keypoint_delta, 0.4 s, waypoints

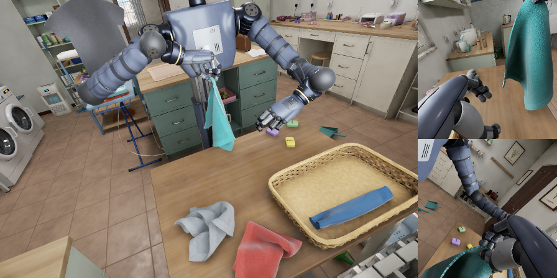R -25 241 674, 32 94 12, 88 -34 33, 0, tips 16 40 124, 25 56 125, 7 55 125, -10 43 56, -22 42 51. L 144 410 599, -42 87 27, 77 18 60, 49, tips 15 -14 124, 24 -79 125, 7 -79 125, -10 -40 66, -21 -39 60. Base. Camera 584, -9 59 80, 99 15 0

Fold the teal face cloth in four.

R500500500504498501496501498t502523490i497488495m499490494r500500500l501499500 L500501500505500503498498497t500500500i500500500m500501500r500500499l500500499 B500500500
